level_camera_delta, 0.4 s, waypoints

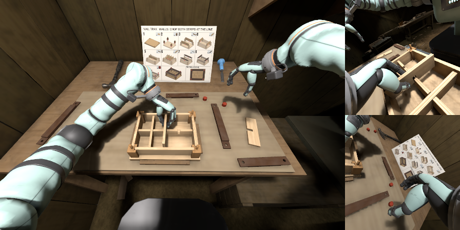R 243 278 360, 0 100 0, -49 0 87, 60, tips 13 3 105, 20 75 105, 6 76 105. L -24 383 268, -2 92 -38, -99 5 16, 4, tips 12 -28 105, 19 -46 105, 2 -43 105. Base. Head 1 42. Camera 463, 0 77 63, 100 0 0

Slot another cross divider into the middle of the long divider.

R500501500500500500501t500499500i500499500m501499500 L502506500500500500496t497481492i499508497m502510494 B501500500 E500500
